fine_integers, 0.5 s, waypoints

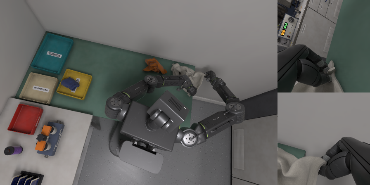R 653 -326 83, 18 37 -91, 98 -8 16, 0, tips 13 30 105, 17 43 106, 4 41 107, -10 38 102, -23 40 92. L 486 -272 16, 28 -13 -95, 36 93 -3, 1, tips 11 -30 105, 18 -46 106, 2 -41 107, -11 -38 102, -23 -40 92. Base. Camera -81 108 1213, 32 1 -95, 36 -93 11
65266,-32639,8281,-21256,-20239,-5953,0,1271,2992,10526,1664,4271,10557,420,4107,10663,-1026,3845,10172,-2338,3952,9180,48565,-27229,1586,5156,27916,-1192,126,1137,-2966,10544,1771,-4564,10567,245,-4140,10706,-1069,-3811,10198,-2281,-4022,9204,0,0,0

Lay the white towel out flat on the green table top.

65298,-32651,8249,-21254,-20242,-5949,0,1622,5958,9134,1631,2628,9783,408,3117,10133,-1024,3832,10165,-2336,3949,9179,48774,-27102,1697,5156,27929,-1128,0,1543,-5513,9437,1693,-3389,10077,441,-3223,10207,-1068,-3804,10198,-2348,-4043,9190,0,3,2
